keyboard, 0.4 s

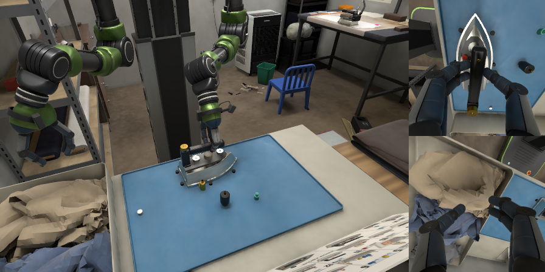R -402 396 481, 0 100 0, 68 0 73, 41, tips 0 -30 145, 12 29 147, -12 29 146. L 2 498 634, 0 100 0, 33 0 -94, 20, tips 0 18 145, 12 -18 146, -12 -19 146. Base. Camera 1419, -2 59 81, 100 4 0

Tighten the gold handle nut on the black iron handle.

L> a2 w5 x15 thumb 0 -2 0 index 0 2 -1 middle 0 2 0
